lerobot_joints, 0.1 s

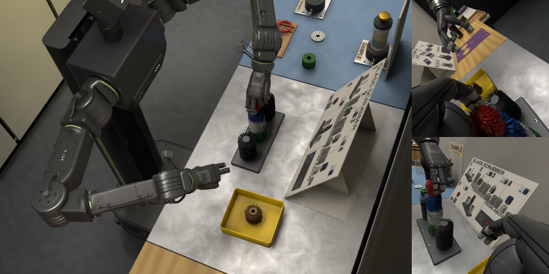R joints 112 79 -107 115 123 -53 4, 436 -223 232, -27 42 -86, 84 55 1, 74, tips 12 -4 105, 20 82 106, 5 83 106, -8 34 55, -18 33 50. L joints 114 39 -110 106 124 -49 -30, 466 43 219, 0 2 -100, -9 100 2, 49, tips 13 -8 105, 20 -70 106, 5 -71 106, -8 -34 56, -18 -33 50. Torso joints 741. Base. Camera 889 -799 1555, -32 43 -84, 90 42 -13
{"right_j1.pos": 111.9, "right_j2.pos": 79.1, "right_j3.pos": -107.1, "right_j4.pos": 115.5, "right_j5.pos": 123.2, "right_j6.pos": -53.2, "right_j7.pos": 3.9, "right_grip.pos": 91, "right_thumb_x.pos": 12.4, "right_thumb_y.pos": -3.6, "right_thumb_z.pos": 104.7, "right_index_x.pos": 19.8, "right_index_y.pos": 82.4, "right_index_z.pos": 105.5, "right_middle_x.pos": 5.2, "right_middle_y.pos": 82.6, "right_middle_z.pos": 105.6, "right_ring_x.pos": -8.4, "right_ring_y.pos": 33.9, "right_ring_z.pos": 55.3, "right_little_x.pos": -18.1, "right_little_y.pos": 32.9, "right_little_z.pos": 50.1, "left_j1.pos": 113.8, "left_j2.pos": 38.8, "left_j3.pos": -109.7, "left_j4.pos": 105.9, "left_j5.pos": 123.8, "left_j6.pos": -48.6, "left_j7.pos": -30.3, "left_grip.pos": 61, "left_thumb_x.pos": 13.2, "left_thumb_y.pos": -8.3, "left_thumb_z.pos": 104.7, "left_index_x.pos": 19.7, "left_index_y.pos": -70.2, "left_index_z.pos": 105.6, "left_middle_x.pos": 4.9, "left_middle_y.pos": -70.5, "left_middle_z.pos": 105.7, "left_ring_x.pos": -8.3, "left_ring_y.pos": -33.7, "left_ring_z.pos": 55.6, "left_little_x.pos": -18.1, "left_little_y.pos": -32.9, "left_little_z.pos": 50.1, "t1.pos": 740.8, "forward.pos": 0.0, "left.pos": 0.0, "turn_left.pos": 0.0}

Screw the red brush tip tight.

{"right_j1.pos": 111.8, "right_j2.pos": 79.1, "right_j3.pos": -107.2, "right_j4.pos": 115.5, "right_j5.pos": 123.1, "right_j6.pos": -53.2, "right_j7.pos": 3.9, "right_grip.pos": 92, "right_thumb_x.pos": 12.5, "right_thumb_y.pos": -4.3, "right_thumb_z.pos": 104.5, "right_index_x.pos": 19.7, "right_index_y.pos": 82.1, "right_index_z.pos": 105.5, "right_middle_x.pos": 5.2, "right_middle_y.pos": 82.9, "right_middle_z.pos": 105.6, "right_ring_x.pos": -8.5, "right_ring_y.pos": 34.7, "right_ring_z.pos": 54.3, "right_little_x.pos": -17.9, "right_little_y.pos": 32.9, "right_little_z.pos": 50.3, "left_j1.pos": 131.6, "left_j2.pos": 34.6, "left_j3.pos": -128.0, "left_j4.pos": 118.1, "left_j5.pos": 100.7, "left_j6.pos": -30.9, "left_j7.pos": 23.6, "left_grip.pos": 61, "left_thumb_x.pos": 13.1, "left_thumb_y.pos": -8.1, "left_thumb_z.pos": 104.7, "left_index_x.pos": 19.7, "left_index_y.pos": -70.1, "left_index_z.pos": 105.6, "left_middle_x.pos": 4.9, "left_middle_y.pos": -70.7, "left_middle_z.pos": 105.8, "left_ring_x.pos": -8.3, "left_ring_y.pos": -33.6, "left_ring_z.pos": 55.6, "left_little_x.pos": -18.0, "left_little_y.pos": -33.1, "left_little_z.pos": 49.5, "t1.pos": 741.0, "forward.pos": 0.1, "left.pos": 0.1, "turn_left.pos": 0.0}
